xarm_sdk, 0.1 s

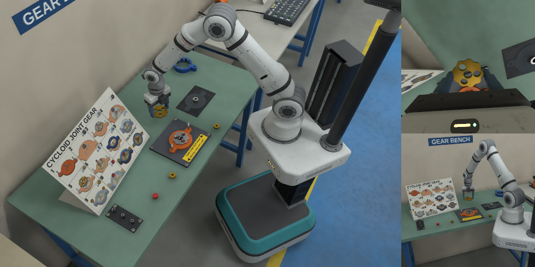R 472 -346 98, 0 0 -100, -95 -32 0, 72. Base. Camera 728 656 1199, -26 -57 -78, -91 42 0
arm.set_servo_cartesian([472.1, -346.1, 98.0, -180.0, -0.2, -71.4])
arm.set_gripper_position(554)
base.move(0.0, 0.0, 0.0)

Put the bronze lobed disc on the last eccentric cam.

arm.set_servo_cartesian([454.6, -284.0, 100.8, -180.0, -0.2, -64.4])
arm.set_gripper_position(478)
base.move(0.1, 0.0, 0.0)
